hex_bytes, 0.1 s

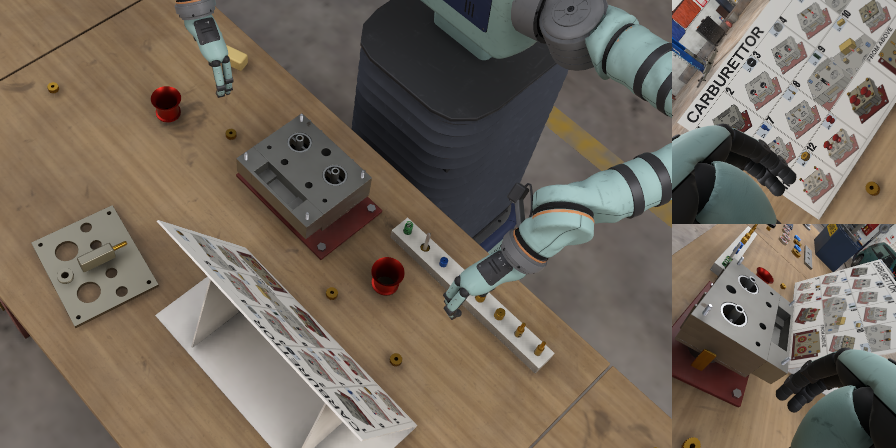R -130 1177 977, 1 100 0, 38 0 -92, 54, tips 13 6 105, 18 73 105, 3 72 105. L 257 1119 539, 0 100 0, 87 0 50, 37, tips 13 -14 105, 18 -64 106, 4 -64 105. Base. Camera 2143, 5 86 50, 100 -6 0

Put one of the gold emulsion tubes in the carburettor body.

8008008008008008005358008008008008008008008008007978D785E7FE80A83DA218067E980080080E8008008107F9800800800
